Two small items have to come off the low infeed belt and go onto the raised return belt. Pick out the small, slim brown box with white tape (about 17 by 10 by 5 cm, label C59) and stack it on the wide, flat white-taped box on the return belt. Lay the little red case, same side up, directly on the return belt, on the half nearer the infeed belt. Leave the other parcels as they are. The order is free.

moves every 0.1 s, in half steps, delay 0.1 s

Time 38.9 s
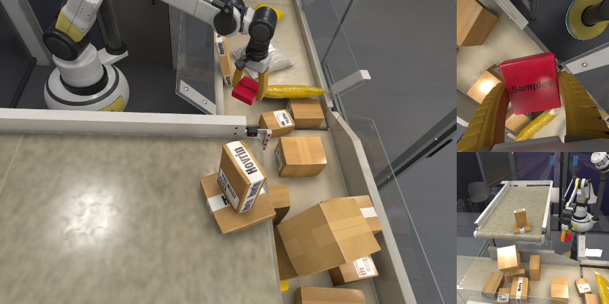C557 R537680432500600501414499551077e431596458

R449424463500488500500
R447430457500488500500
R444436450498488501500
R441442447498486501500
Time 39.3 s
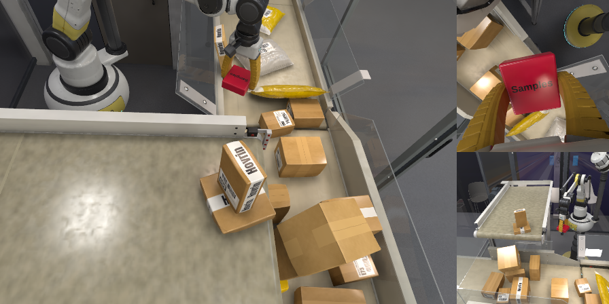C557 R526663424501600501410500543077e420590458

R440446445498486501500
R438446442498486501500
R438454439500486500500
R438462436500486500500
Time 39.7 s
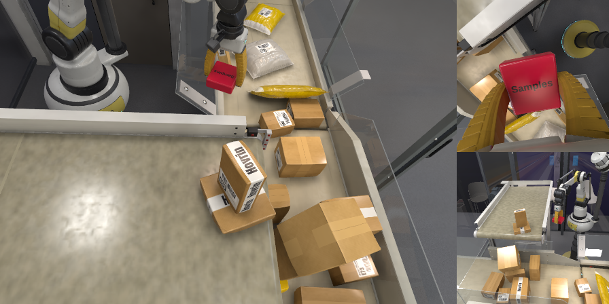C557 R511649410501600501405500531077e408586457

R439468431498486501500
R440472428498486501500
R440480425498486501500
R442484424498488501500
